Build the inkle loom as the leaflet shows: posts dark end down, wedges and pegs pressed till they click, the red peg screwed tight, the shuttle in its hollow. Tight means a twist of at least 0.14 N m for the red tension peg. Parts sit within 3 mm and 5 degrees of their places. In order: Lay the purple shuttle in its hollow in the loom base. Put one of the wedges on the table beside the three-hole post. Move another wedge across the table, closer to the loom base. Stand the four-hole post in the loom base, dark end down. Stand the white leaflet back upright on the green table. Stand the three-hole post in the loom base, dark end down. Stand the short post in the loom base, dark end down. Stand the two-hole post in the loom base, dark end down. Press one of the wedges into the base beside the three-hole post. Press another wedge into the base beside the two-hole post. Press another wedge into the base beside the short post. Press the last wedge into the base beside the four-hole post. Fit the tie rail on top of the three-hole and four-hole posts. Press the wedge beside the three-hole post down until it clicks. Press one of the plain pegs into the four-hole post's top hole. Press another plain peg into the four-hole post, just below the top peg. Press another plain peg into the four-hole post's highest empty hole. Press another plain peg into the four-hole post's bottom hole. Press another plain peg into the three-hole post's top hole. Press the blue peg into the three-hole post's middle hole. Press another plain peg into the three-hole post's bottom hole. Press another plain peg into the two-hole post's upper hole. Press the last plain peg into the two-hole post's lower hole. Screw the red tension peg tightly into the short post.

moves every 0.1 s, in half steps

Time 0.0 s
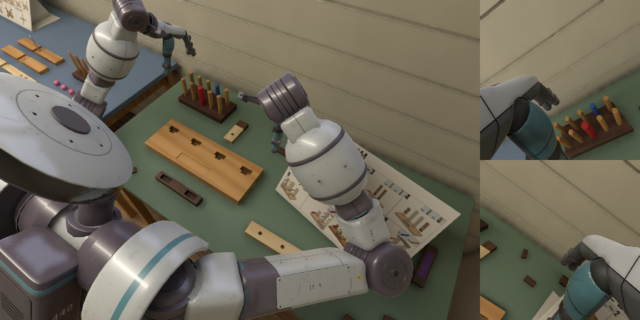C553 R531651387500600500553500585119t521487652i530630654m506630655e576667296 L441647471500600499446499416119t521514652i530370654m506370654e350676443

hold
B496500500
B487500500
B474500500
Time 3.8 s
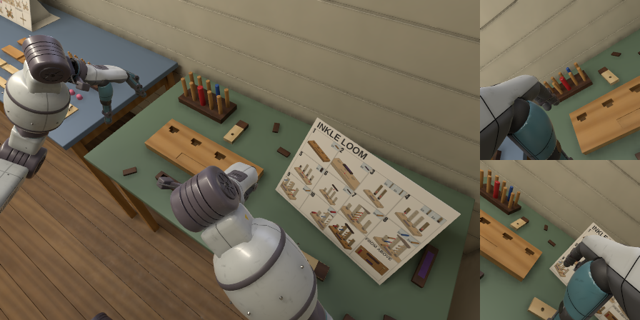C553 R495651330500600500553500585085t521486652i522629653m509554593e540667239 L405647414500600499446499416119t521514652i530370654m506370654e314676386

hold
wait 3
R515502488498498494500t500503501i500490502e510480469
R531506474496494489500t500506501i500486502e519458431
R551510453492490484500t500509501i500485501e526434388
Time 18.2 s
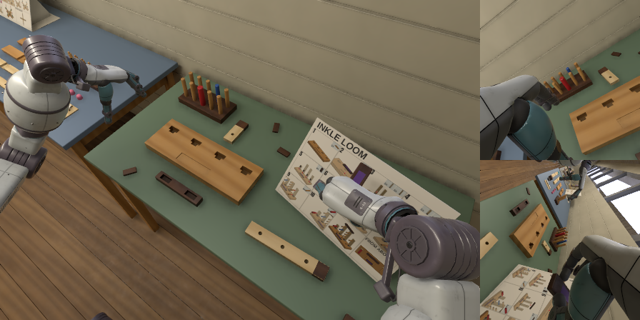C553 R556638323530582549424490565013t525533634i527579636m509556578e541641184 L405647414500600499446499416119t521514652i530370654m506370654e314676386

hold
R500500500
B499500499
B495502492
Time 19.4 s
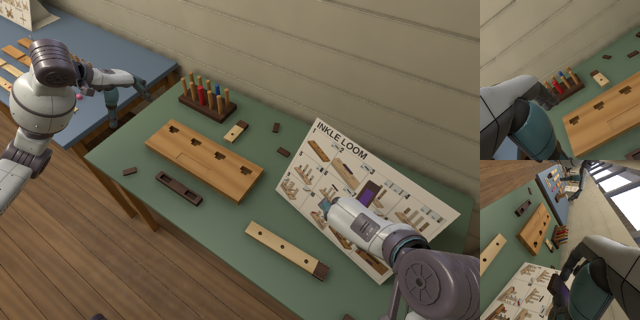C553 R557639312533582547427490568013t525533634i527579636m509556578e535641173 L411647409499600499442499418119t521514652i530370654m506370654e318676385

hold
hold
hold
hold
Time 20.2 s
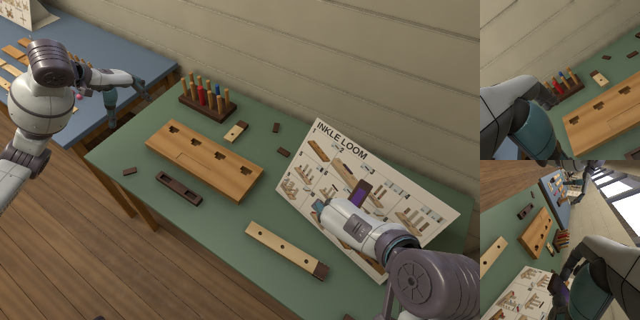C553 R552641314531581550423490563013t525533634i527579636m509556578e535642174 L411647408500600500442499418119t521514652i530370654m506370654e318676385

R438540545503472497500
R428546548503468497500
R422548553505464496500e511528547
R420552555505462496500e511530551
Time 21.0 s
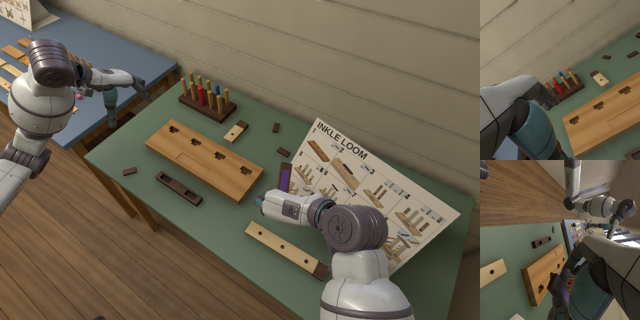C553 R521660336507577564402493519013t525533634i527579635m509556578e539653194 L411647408499600500442499418119t521514652i530370654m506370654e318676385

R423548561500462496500e504538590
R423546563500460496500e500536598
R426544564499460496500e497532606
R428544565498462494500e492530610
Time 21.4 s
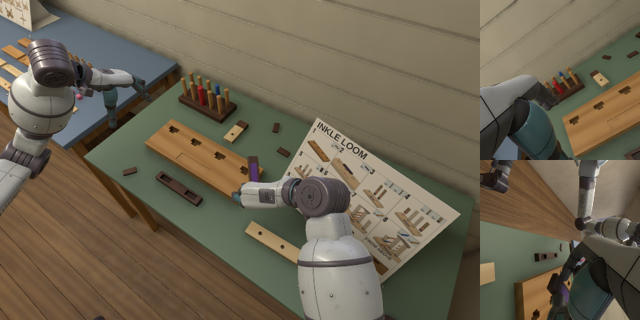C553 R505670348492577563400496492013t526533634i527579635m509556578e539661213 L411647408499600500442499418119t521514652i530370654m506370654e318675385

R429542567496462495500e487526614
R429540567496462495500e483520615
R432538568496462495500e478514617
R434536568495462493500e472510619
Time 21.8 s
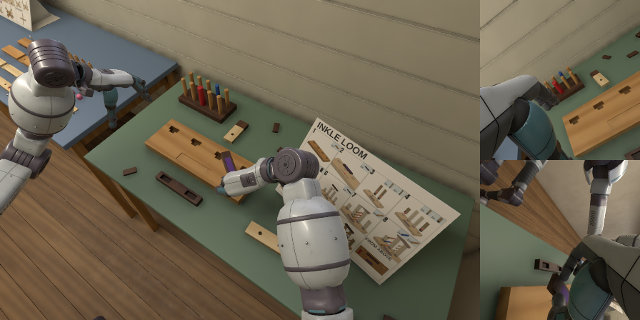C553 R492677360479579558405498469013t526533634i527579635m509556578e535665236 L411647409499600500442499418119t521514652i530370654m506370654e318676385

R436532569493462494500e465504622
R438534568493462492500e458500622
R439530570493462492500e452494623
R436534569493462492500e445492621
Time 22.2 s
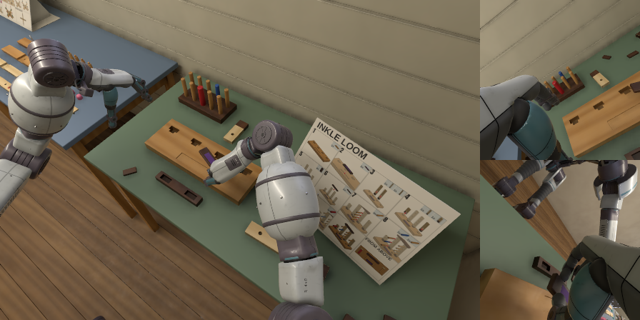C553 R477685375467582546419500441013t526533634i527579635m509556578e527666261 L411647409499600500442499418119t521514652i530370654m506370654e318676385

R437534571493464492500e439488617
R438538568493464492500e432486615
R441542565493466492500e427486608
R451548552495474493500e436496586
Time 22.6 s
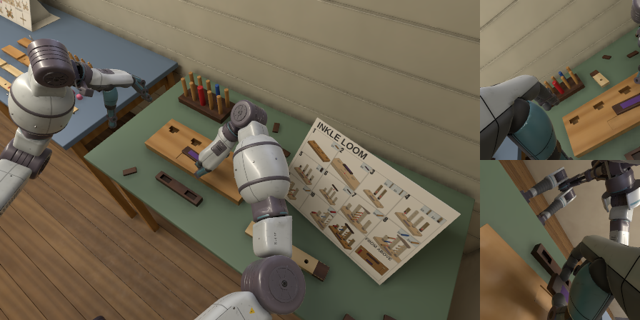C553 R465693387460586532436499423013t526533634i527579635m509556578e514663284 L411647409499600500442499418119t521514652i530370654m506370654e318676385

R467550538498482494500e453502556
R485546518
R496536506
R502522499
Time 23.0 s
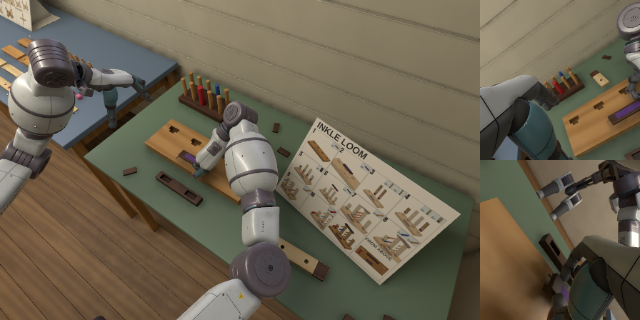C553 R462702391460587530441500419013t526533634i527579635m509556578e507665291 L411647409499600499442499418119t521514652i530370654m506370654e318676385

R500508500500500500500
hold
hold
hold
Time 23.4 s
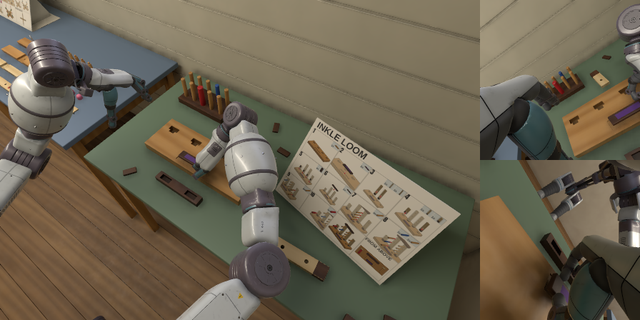C553 R461702391460587529441500419013t526533634i527579635m509556578e507666291 L411647409500600499442499418119t521514652i530370654m506370654e318676385

R499500498
R496504500501500502500
R492506501500500504500
R494508500
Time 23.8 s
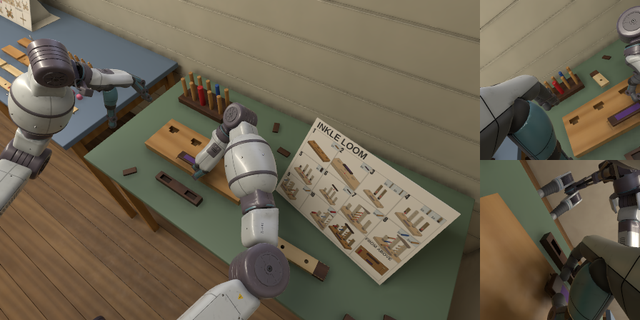C553 R460703391458586529441499419013t526533634i527579635m509556578e506666291 L411647408500600499442499418119t521514652i530370654m506370654e318676385

R498506501
R500506500
R500504500
R500506500
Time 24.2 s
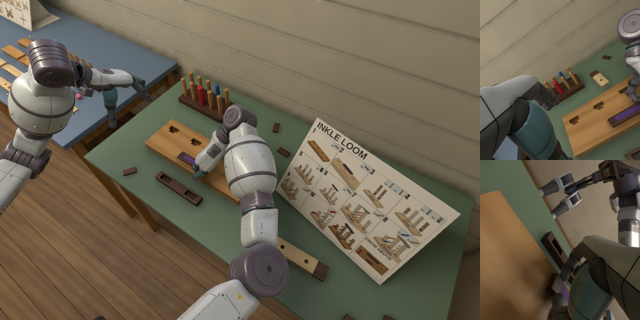C553 R460704391458586529441499419013t526533634i527579635m509556578e506667291 L411647408500600499442499418119t521514652i530370654m506370654e318676385

R500504500
R500506500
R500500500
hold
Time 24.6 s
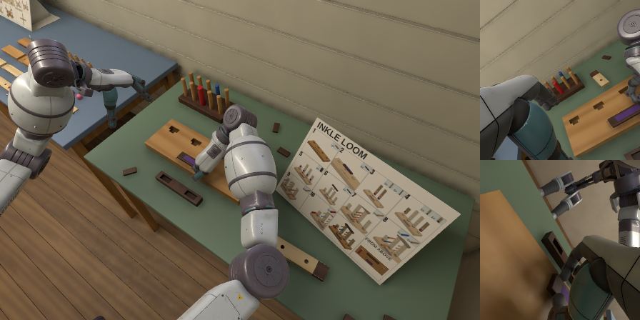C553 R460704391458586529441499419013t525533634i527579636m509556578e506668291 L411647408500600499442499418119t521514652i530370654m506370654e318676385

hold
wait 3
Rt501508497i500492497
Rt500501500i500499500
Rt500499500i500501500
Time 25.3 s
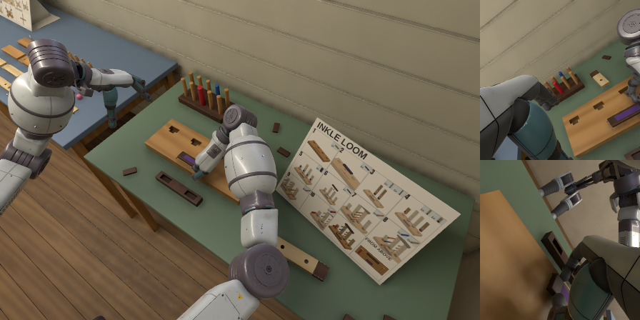C553 R460704391458586529441499419014t525533634i526579636m509556578e506667291 L411647409500600499442499418119t521514652i530370654m506370654e318676385

hold
Rt500498500i500501500
Ri500501500
Rt500494501i500505499
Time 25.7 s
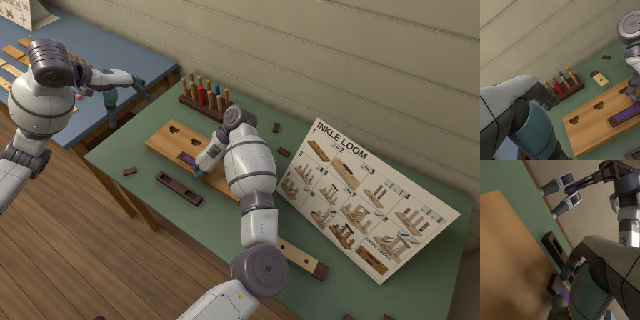C553 R460704391458586529441499419016t525531634i527581636m509556578e506667291 L411647409500600499442499418119t521514652i530370654m506370654e318676385

Rt500493500i499510499m500499506
Rt499495499i498508499m500499507
Rt499499499m500501509
Rt499501499m500500508
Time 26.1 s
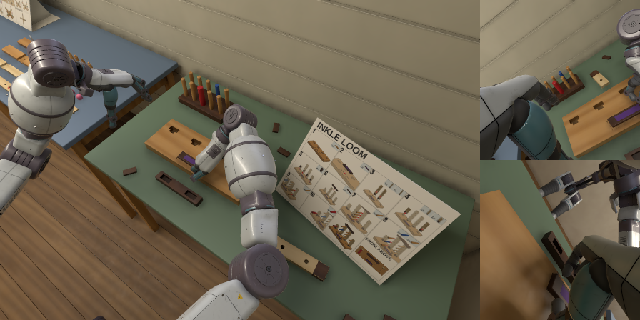C553 R460704391458586529441499419026t524526634i525590635m509555586e506667291 L411647409500600499442499418119t521514652i530370654m506370654e318676385

Rm500500507
Rm500499505
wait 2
Rt500503500i500497500
Rt500505500i500495500
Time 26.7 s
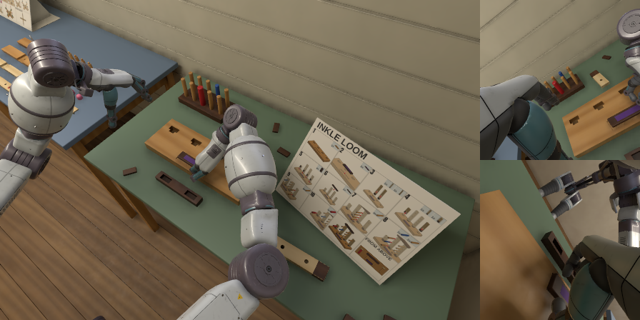C553 R460704391458586529441499419025t524527633i525590635m509554593e506667291 L411647409500600499442499418119t521514652i530370654m506370654e318676385

Rt500505500
Ri500495500
Rt500502500i500495500
hold
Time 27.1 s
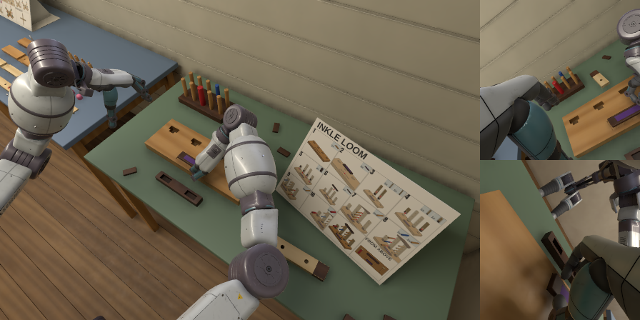C553 R460704391458586529441499419016t524532633i526583635m509554593e506667291 L411647409500600499442499418119t521514652i530370654m506370654e318676385

Rt500502500i501495500
Rt500503500i501495501
Rt500503500
Rt500502499i500498499m500500499
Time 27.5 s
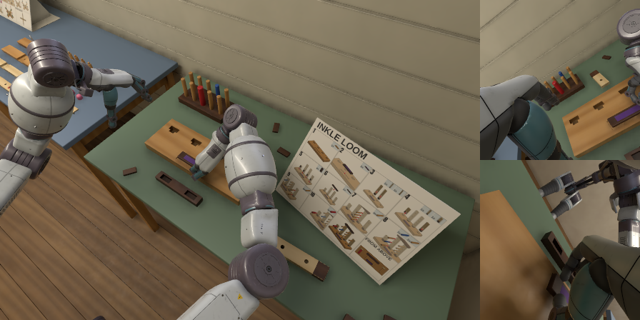C553 R460704391458586529441499419013t524533634i526579636m509554593e506667291 L411647408500600499442499418119t521514652i530370654m506370654e318676385

Rt500503498i500497497m500500497
Rt501506497i501494497m500500496
Rm500500496
Ri501492498m500500496
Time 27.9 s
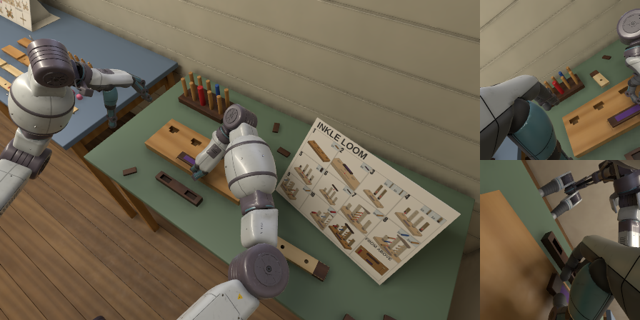C553 R460704391458586529441499419013t524534634i526580635m509554588e506667291 L411647409500600499442499418119t521514652i530370654m506370654e318676385

Rt500507497m500500496
Ri501492497m500500496
R500500500m500500496
R500498500t501508497i502491496m500500496
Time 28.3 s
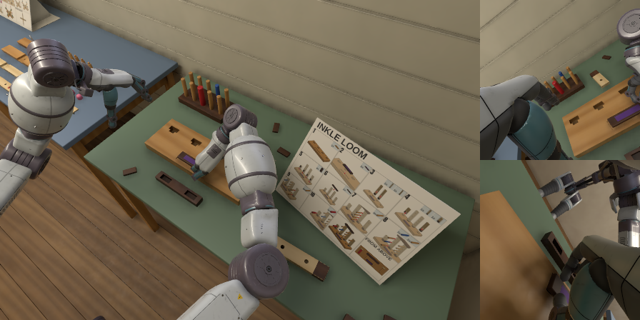C553 R460704391458586529441499419013t524534634i526580636m509555583e506667291 L411647409500600499442499418119t521514652i530370654m506370654e318676385

R498498501500498500500t501507498i502492497m500500496
R494498500i501492497
R494500500500498500500t501507497m500501498
R497504499m500501498
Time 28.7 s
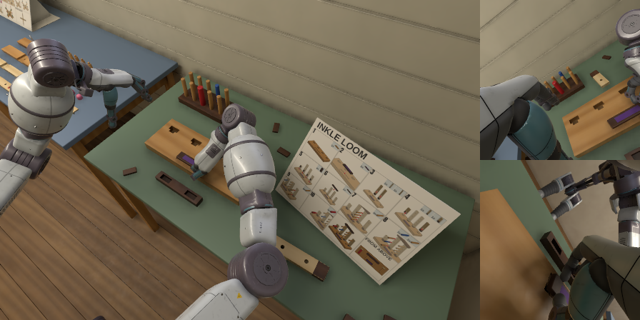C553 R459704391458586529442499419013t524533634i526579636m509555580e506667292 L411647409500600499442499418119t521514652i530370654m506370654e318676385

hold
R500504500
R500504500
R500504500
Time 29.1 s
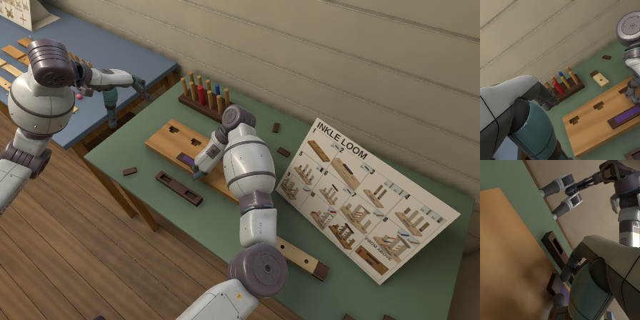C553 R459705391458586529442498419013t524534634i526579636m509556578e505668292 L411647409500600499442499418119t521514652i530370654m506370654e318676385

R500504500
R500504500
hold
R500500500t501509497i502491496
Rt501510496i502489495
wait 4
Rt500509497i501491496
Rt500504499i501496499
Rt500499500i500501500
hold
Rt500499500
Rt500498500i500501500
Rt500497500i499503500
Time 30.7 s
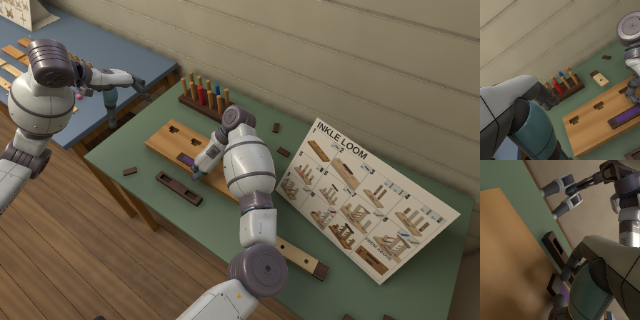C553 R459705391458586529442498419016t524532634i526581636m509556578e505668292 L411647409500600499442499418119t521514652i530370654m506370654e318676385

Rt500494500i499508499m500499503
Rt500493500i499509499m500500507
Rt500496499m500501508
Rt500499499m500500508
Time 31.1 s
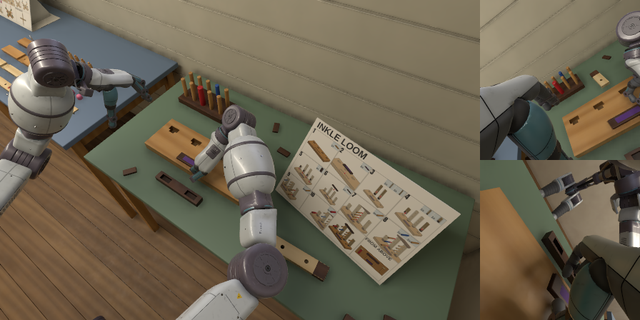C553 R459705391458586529442498419026t524525634i525589635m509555584e505668292 L411647409500600499442499418119t521514652i530370654m506370654e318676385

Rm500500507
Rt500501500m500499506
hold
hold
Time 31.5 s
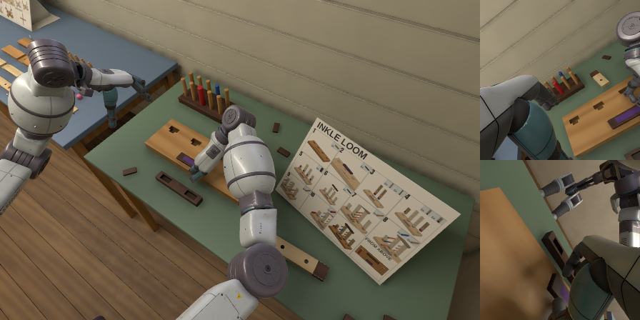C553 R459705391458586529442498419026t524526633i525590635m509555592e505668292 L411647409500600499442499418119t521514652i530370654m506370654e318676385

R500480500t500498500i500502500
R503458501500502500500
R515444501499512498500i500501500
R530448501499522498500
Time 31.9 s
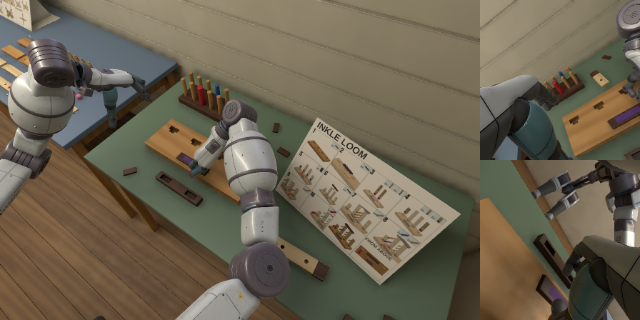C553 R460698391459586530440499420028t524524633i525592635m509555593e506665292 L411647409500600499442499418119t521514652i530370654m506370654e318676385

R546460502501532497500
R551472504501538497500e538488460
R553484504501542497500e540492457
R551488504501542497500e535498457
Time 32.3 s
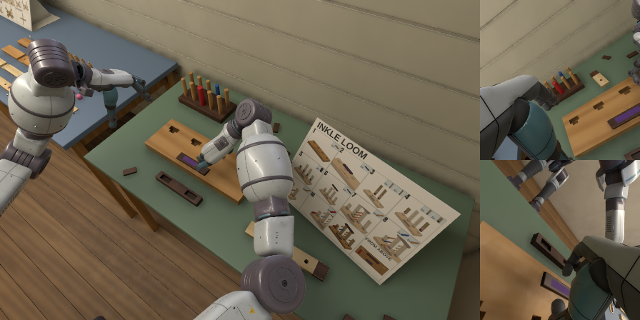C553 R470692392470587539422501438028t524524633i525592635m509555593e513663284 L411647408500600499442499418119t521514652i530370654m506370654e318676385

R549490505501540497500e533500456
R549490505501540497500e531498456
R550490507501540497500e529496457
R549490505501540497500
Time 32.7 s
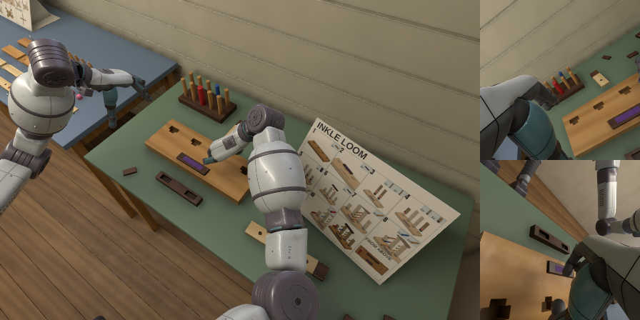C553 R482690394486588546406503465028t524524633i525592635m509555593e519662276 L411647409500600499442499418119t521514652i530370654m506370654e318676385

R549492505501542497500
R548492508501542497500
R546492508501540497500
R546494508501540497500
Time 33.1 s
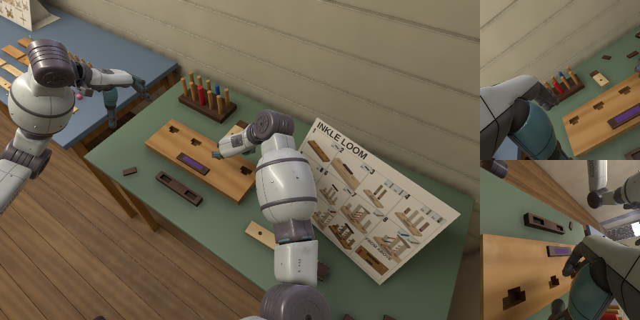C553 R492688395501588548400505493028t524524633i525592635m509555593e524662269 L411647409500600499442499418119t521514652i530370654m506370654e318676385

R546496508501540497500e519492465
R544498509504542499500e520490467
R542498510504542499500
R540500509501540497500
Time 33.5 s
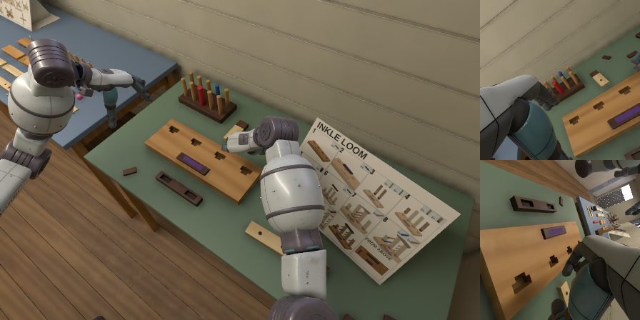C553 R501688397514587547402506519028t524524633i525592635m509555593e527660263 L411647408500600499442499418119t521514652i530370654m506370654e318676385

R538502509501540497500
R537504512501540497500
R534506511502542499500
R532506511502542499500
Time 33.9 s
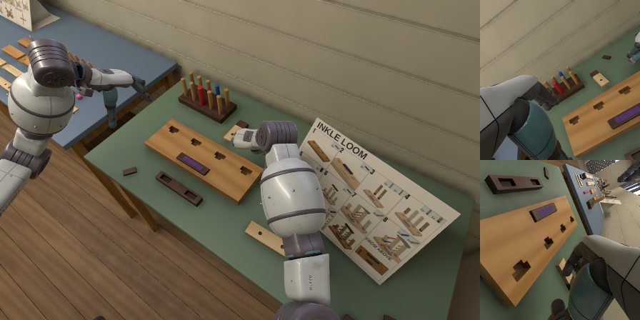C553 R510688399529587540413507549028t524524633i525592635m509555593e529659260 L411647409500600499442499418119t521514652i530370654m506370654e318676385

R530510512502540499500e507490489
R528510513504540499500
R526510514504540499500
R526512514502542499500
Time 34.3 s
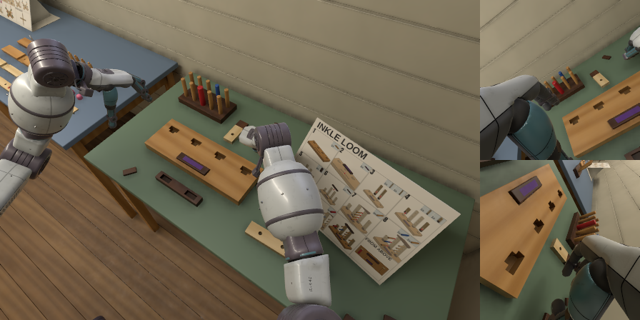C553 R516690402539586532430506571028t524524633i525592635m509555593e530658259 L411647408500600499442499418119t521514652i530370654m506370654e318676385

R524512512502542499500
R522514513502542499500
R520512514504540499500
R520514514502540499500
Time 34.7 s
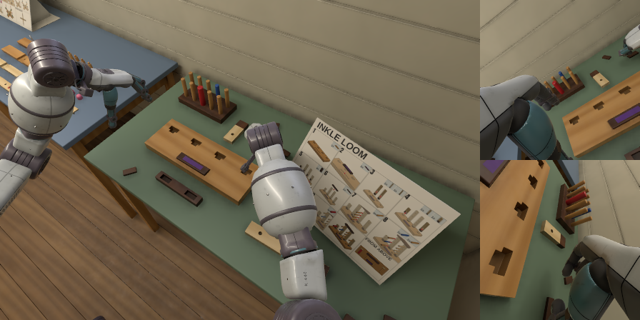C553 R520692403546586522450505586028t524524633i525592635m509555593e529658261 L411647409500600499442499418119t521514652i530370654m506370654e318676385

R520514514501540497500
R520514514501542497500e488500524
R520514514502542499500e486500526
R520514514502542499500e484502532
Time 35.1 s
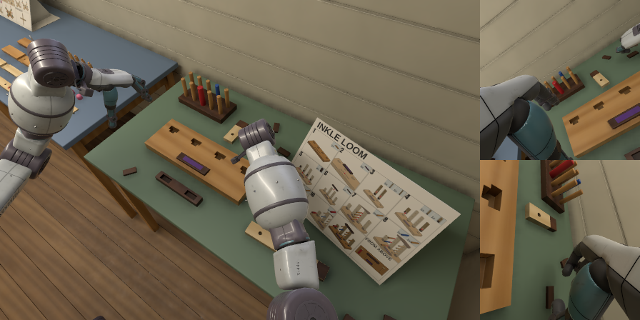C553 R525695406550586507479504598028t524524633i525592635m509555593e526658266 L411647409499600500442499418119t521514652i530370654m506370654e318676385

R522514513501542497500e481504535
R522514513501542497500
R523514515502540499500
R522516513502540499500
